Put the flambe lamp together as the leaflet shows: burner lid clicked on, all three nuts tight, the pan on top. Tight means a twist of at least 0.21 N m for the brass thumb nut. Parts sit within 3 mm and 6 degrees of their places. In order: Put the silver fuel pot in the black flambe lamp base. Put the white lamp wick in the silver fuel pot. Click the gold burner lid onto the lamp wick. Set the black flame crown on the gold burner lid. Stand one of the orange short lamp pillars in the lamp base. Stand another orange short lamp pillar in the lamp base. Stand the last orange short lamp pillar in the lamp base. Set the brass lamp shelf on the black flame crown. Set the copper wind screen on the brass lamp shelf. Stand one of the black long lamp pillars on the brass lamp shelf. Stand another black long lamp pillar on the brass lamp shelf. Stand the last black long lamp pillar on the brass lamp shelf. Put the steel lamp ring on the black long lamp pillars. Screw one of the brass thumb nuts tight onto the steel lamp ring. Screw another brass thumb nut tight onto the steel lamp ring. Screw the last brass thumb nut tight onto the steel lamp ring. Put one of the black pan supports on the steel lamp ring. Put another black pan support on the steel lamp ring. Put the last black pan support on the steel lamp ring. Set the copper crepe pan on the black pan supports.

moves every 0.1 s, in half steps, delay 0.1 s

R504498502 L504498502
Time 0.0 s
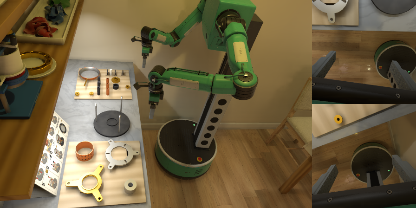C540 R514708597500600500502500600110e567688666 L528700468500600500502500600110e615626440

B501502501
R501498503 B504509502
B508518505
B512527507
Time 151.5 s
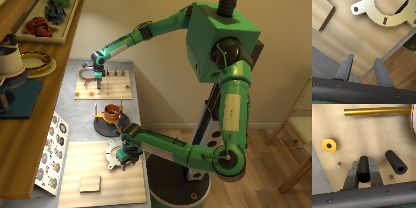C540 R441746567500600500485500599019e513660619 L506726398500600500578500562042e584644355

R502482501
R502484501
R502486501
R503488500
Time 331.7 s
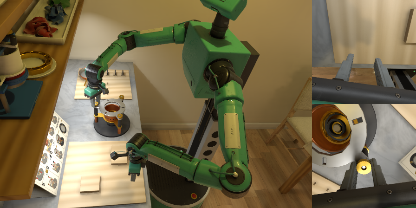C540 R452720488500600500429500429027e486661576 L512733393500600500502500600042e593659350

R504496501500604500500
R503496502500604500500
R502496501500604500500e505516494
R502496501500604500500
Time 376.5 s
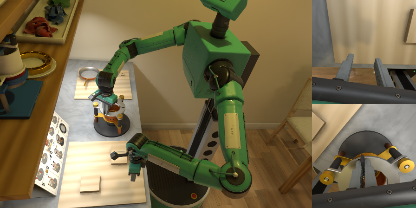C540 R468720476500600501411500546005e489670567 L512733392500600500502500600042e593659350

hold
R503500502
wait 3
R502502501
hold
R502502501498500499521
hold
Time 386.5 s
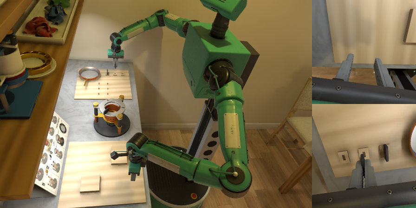C540 R463732613500600500402500480005e539648659 L512733393500600499502501600042e593659350

R514464431500478500500
R516474425500476500500
R518480421500474500500
R520480423500472500500
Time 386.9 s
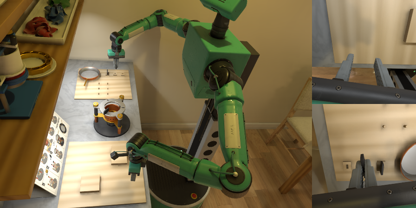C540 R466726597500600500407500462005e535649657 L512733393500600500502500600042e593659350

R523480422500472500500
R521478424498470499500
R520478423498468499500
R519480420500468500500
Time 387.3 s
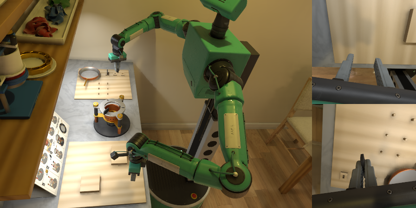C540 R471721578500600499420500440005e528652652 L512733393500600500502500600042e593659350

R519480417500468500500e453510463
R521476418500468500500
R520476423500466500500
R520480423500466500500
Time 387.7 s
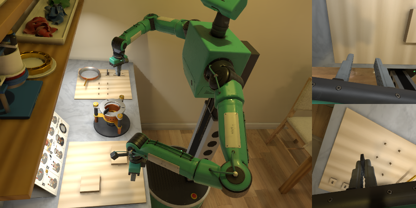C540 R475717560500600500438500421005e519655644 L512733393500600500502500600042e593659350

R518478421500466500500
R518478421498466499500
R519480420498468499500
R519482420499468502500
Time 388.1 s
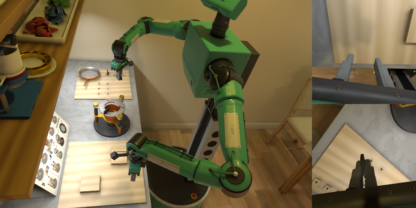C540 R478713545501600500457500410005e508658633 L512733393500600500502500600042e593659350

R519484420499468502500
R519488420500470500500e453504433
R520490423500472500500
R519494424500472500500
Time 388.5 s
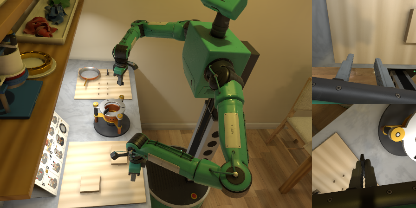C540 R482710527500600500479500402005e498659618 L512733393500600500502500600042e593659350

R519498424500472500500
R519500424497474500500
R521498424497478500500
R520498425500482500500
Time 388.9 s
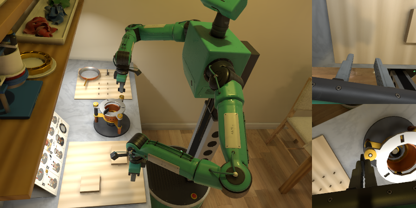C540 R486710510501600500498500400005e491661603 L512733392500600500502500600042e593659350

R518498431500486500500
R515498439500492500500
R514504448
R511510458
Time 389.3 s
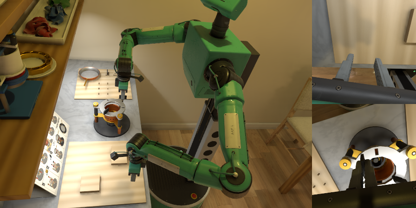C540 R489711494501600501505501400005e488663588 L512734392500600500502500600042e593659350

R509516472
R505518484
R503518492
R501516498
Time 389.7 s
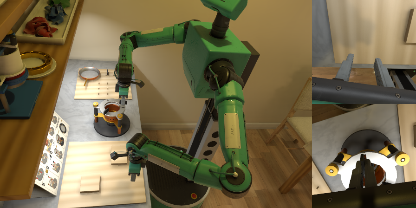C540 R490715490501600500505500400005e488665583 L512733392500600500502500600042e593659350

R502512501
R502508501
hold
hold
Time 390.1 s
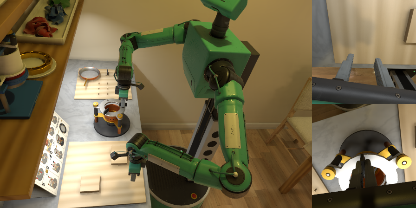C540 R490717490501600500505500400005e488666583 L512733392500600500502500600042e593659350

hold
R502498504
hold
R502500507
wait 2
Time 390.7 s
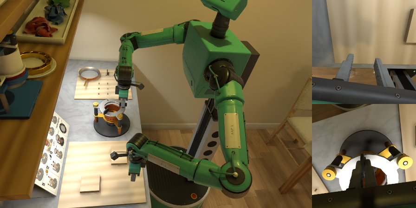C540 R490717491501600500505500400005e488666584 L512733392500600500502500600042e593659350

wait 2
R502500501499498502500
R502502501
R503504502
R503504502
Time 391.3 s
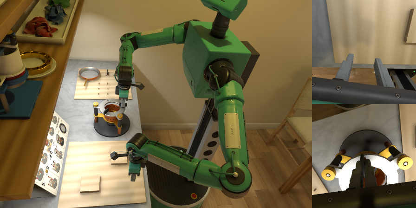C540 R490718491500600500506500400005e488667584 L512733392500600500502500600042e593659350

R503504502
R503506502
R502506501
R502504501
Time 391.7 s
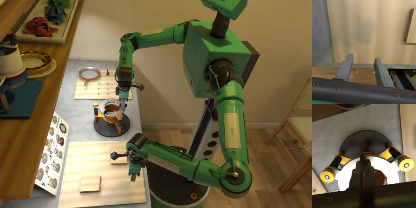C540 R490719490500600500506500400005e489667584 L512733392500600500502500600042e593659350

R503504502
hold
R503504502
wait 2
R503502502500500500521
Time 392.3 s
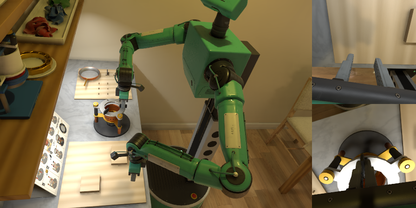C540 R490720490500600500506500400005e489667584 L513733393500600500502500600042e593659350

hold
R502500504
hold
hold
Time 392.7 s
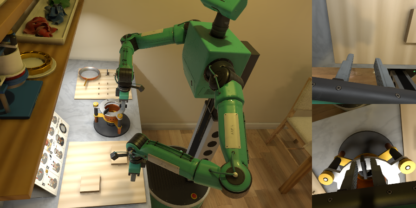C540 R490720491500600500506500400026e489668584 L512733392500600500502500600042e593659350

R502498501
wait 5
R502498501
hold
hold
hold
R500492503
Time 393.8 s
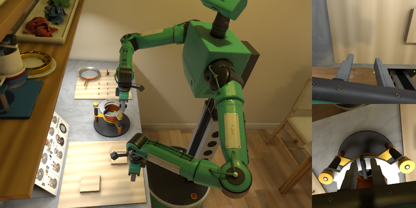C540 R490720490500600500506500400026e489668583 L512733392500600500502500600042e593659350

R500484503
R502470504
R500460510
R491458528
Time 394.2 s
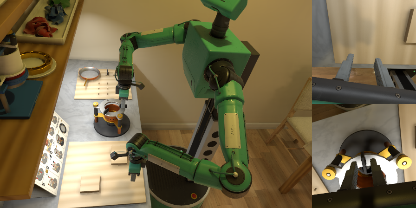C540 R490715491500600500506500400026e488665584 L512733392500600500502500600042e593659350

R485464551500502500500
R479482572500510500500
R474498583500518500500
R473504587500524500500
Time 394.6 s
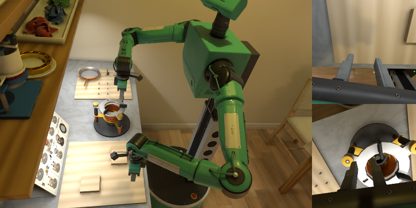C540 R485710505500600500499500400026e490662598 L512733393500600500502500600042e593659350

R472506589500528500500
R472506589500530500500e527488577
R471502586500532500500
R471502583500532500500
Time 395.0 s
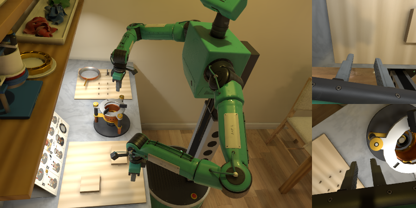C540 R478712524500600499476499403026e496660615 L513734392500600500502500600042e593659350

R472506581500532500500
R475508578500534500500
R476508577500534500500
R477512578500534500500
